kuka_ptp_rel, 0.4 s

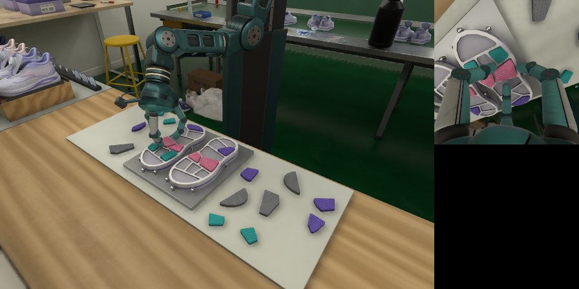R joints 66 15 86 28 -72 135, 304 -379 884, 0 0 -100, -93 38 0, 44, tips 0 -30 153, 26 15 153, -26 15 153. Torso joints 785. Base. Camera 934 -347 1300, -79 15 -59, 19 98 -1

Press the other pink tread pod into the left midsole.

PTP_REL {A1 -0.82, A2 0.14, A3 1.01, A4 1.09, A5 -0.87, A6 2.26}
GRIP(43.8)
